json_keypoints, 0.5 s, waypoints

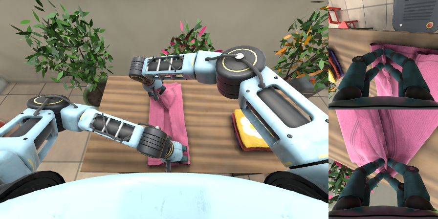R 534 30 42, 31 -26 -91, -24 91 -34, 0, tips 19 -4 131, 19 13 131, -19 5 132, -19 -5 132. L 213 -59 29, 0 -42 -91, 0 91 -42, 0, tips 18 9 132, 19 -7 132, -19 -6 132, -19 10 132. Base. Head 0 60. Camera 120 1 569, 49 0 -87, 0 -100 0
{"right": {"points": [496.7, 61.7, 152.0, 536.6, 21.2, 45.9, 531.7, 39.6, 38.9], "thumb": [19.0, -3.7, 130.9], "index": [18.6, 12.7, 131.4], "middle": [-18.6, 5.0, 131.8], "ring": [-18.6, -4.8, 132.0]}, "left": {"points": [213.0, -9.3, 138.0, 212.8, -50.3, 24.8, 212.7, -68.5, 33.2], "thumb": [18.3, 9.0, 131.8], "index": [18.6, -6.9, 132.2], "middle": [-18.6, -6.0, 132.3], "ring": [-18.6, 9.9, 132.0]}, "base": [0.0, 0.0, 0.000], "head": [0.001, 1.051]}

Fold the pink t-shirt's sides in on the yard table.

{"right": {"points": [495.9, 61.3, 150.6, 536.6, 21.1, 44.7, 531.8, 39.2, 37.8], "thumb": [18.9, 7.4, 125.8], "index": [18.6, -5.3, 124.4], "middle": [-18.6, -13.1, 122.8], "ring": [-18.6, 13.3, 123.0]}, "left": {"points": [212.7, -10.5, 137.0, 212.5, -52.2, 24.0, 212.5, -70.3, 32.5], "thumb": [18.3, -15.7, 118.0], "index": [18.6, 26.9, 108.4], "middle": [-18.6, 28.1, 108.2], "ring": [-18.6, -25.5, 109.1]}, "base": [0.2, 0.0, 0.000], "head": [0.000, 1.050]}
